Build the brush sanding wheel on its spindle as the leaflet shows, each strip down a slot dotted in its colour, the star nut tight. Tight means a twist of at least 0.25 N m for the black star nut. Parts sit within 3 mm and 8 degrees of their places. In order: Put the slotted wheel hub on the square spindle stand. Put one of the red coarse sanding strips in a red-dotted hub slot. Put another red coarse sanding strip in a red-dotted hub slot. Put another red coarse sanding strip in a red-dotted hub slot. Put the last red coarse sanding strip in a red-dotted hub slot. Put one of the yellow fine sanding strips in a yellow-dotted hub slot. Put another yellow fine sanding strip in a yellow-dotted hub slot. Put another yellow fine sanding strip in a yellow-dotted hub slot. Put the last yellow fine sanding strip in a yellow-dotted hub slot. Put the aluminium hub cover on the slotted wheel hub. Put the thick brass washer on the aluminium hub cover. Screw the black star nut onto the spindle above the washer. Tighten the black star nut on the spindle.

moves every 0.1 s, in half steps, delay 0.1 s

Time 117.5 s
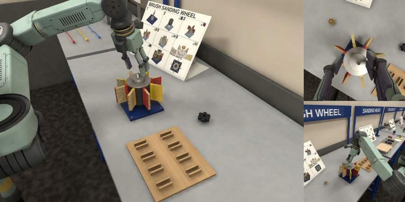C537 R489592431516596523585498447055e393562413

R501528608485474504500
R496530611485474504500
R494536612485472506500
R493544606487472506500
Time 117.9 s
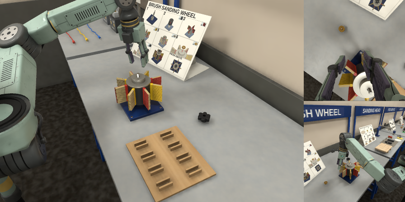C537 R489597453510599514593496463047e401564417

R496556597487472506500
R497566583489474506500
R499578569491476507500
R500584551493478507500
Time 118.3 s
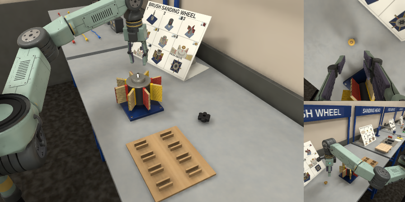C537 R488608473504600504598497482046e413569421

R499572528495486505500
R498550510
R500524502502498500500
hold
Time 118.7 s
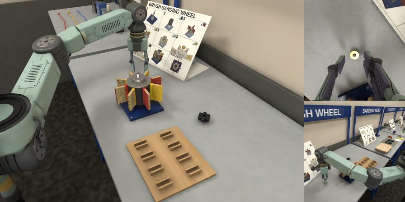C537 R487622480500600499600500492047e419576423

hold
hold
R500510498
R501522496
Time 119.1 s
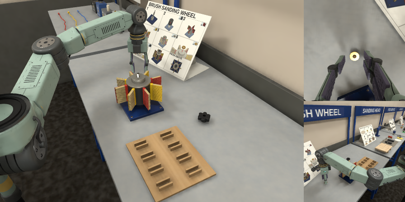C537 R487623480500600500600500493047e419576423

R501528496
R502522498
R502512500
R500506500
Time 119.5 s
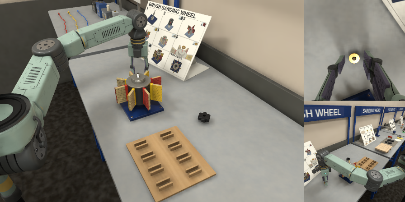C537 R488628479500600500600500493047e418578423

hold
R500500500500500500464
hold
hold
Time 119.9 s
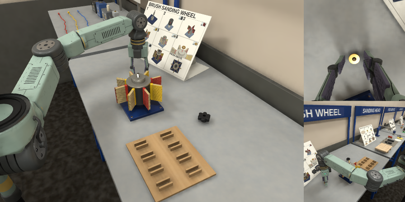C537 R488628479500600500600500493045e418579423

hold
hold
hold
hold
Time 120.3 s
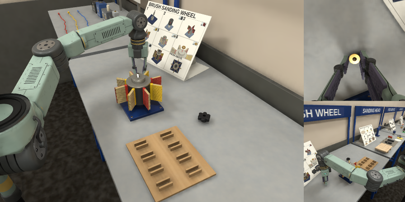C537 R488628479500600500600500493027e418579423

hold
hold
hold
hold
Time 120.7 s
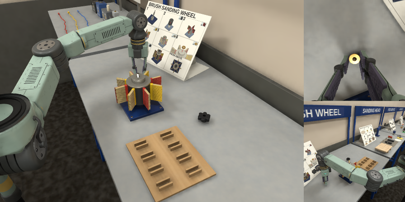C537 R488628479500600500600500493026e418579423

hold
R500484500
R498464498
R500434490
R499414480
